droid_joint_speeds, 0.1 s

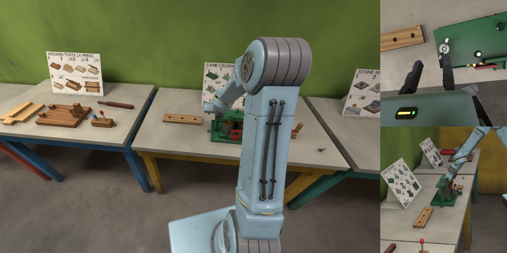R joints 15 26 5 117 -63 9 -115, 590 -118 173, 52 -19 -83, -33 -94 0, 43. Torso joints 505. Base. Camera 19 167 695, 69 -16 -71, -22 -97 0

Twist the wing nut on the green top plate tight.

[0.44, 0.09, 0.60, -0.15, 0.33, 0.44, -0.58, 0.41, 0.000, 0.000, 0.000, 0.00]
